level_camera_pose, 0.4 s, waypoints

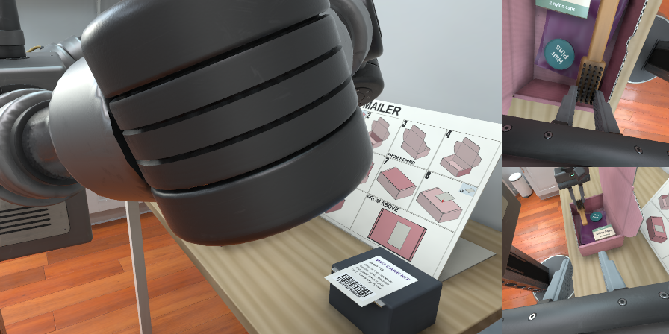R 32 172 596, -35 62 71, 89 0 45, 40. L -126 316 903, 0 100 0, -86 0 -51, 25. Base. Camera 425, 0 34 94, 100 0 0
R508543399465562571589500545040 L468579476500600500414500449025 B500500500

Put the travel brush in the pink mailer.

R508543399465562570589500545040 L470590472500600500414500449019
